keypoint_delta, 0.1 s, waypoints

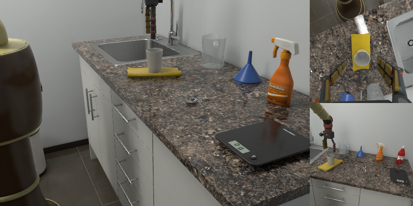R -15 264 1360, 1 100 1, -8 -1 100, 103. Camera 448, 0 40 92, 100 1 0

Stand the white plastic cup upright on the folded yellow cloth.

R491474497498499497498501498
